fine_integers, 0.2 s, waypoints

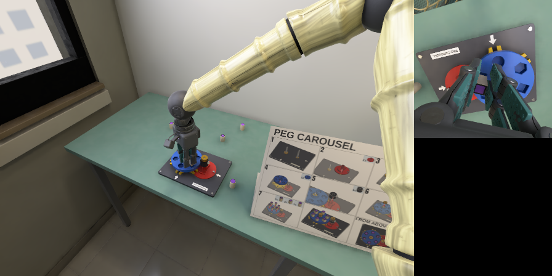R 636 39 81, 0 -1 -100, 87 50 -1, 18. Base. Head -3 41. Camera 135 -5 612, 76 -4 -65, -5 -100 0
63637,3861,8136,15716,27194,-128,1791,0,0,0,-542,7072

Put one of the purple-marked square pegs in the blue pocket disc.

63647,3836,7599,15712,27199,-124,988,14,6,-1,-540,7072
